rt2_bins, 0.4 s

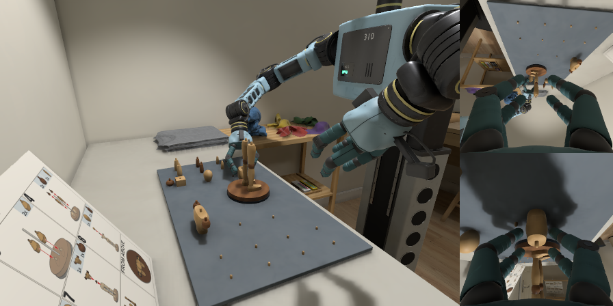R 445 -80 825, 6 59 -81, -99 11 0, 38, tips 19 -27 131, 19 27 131, -19 28 131, -19 -27 131. L 382 320 1005, 16 -65 -74, 97 24 0, 34, tips 19 25 131, 19 -26 132, -19 -25 131, -19 25 131. Base. Camera 634 685 1165, -18 -93 -34, -98 19 -2

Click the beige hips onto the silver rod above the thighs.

0 128 128 128 128 128 128 229 128 138 124 128 112 120 128 112 120 128 144 120 128 128 128 128 128 128 176 128 128 128 128 128 128 128 128 128 128 128 128 128 128 128
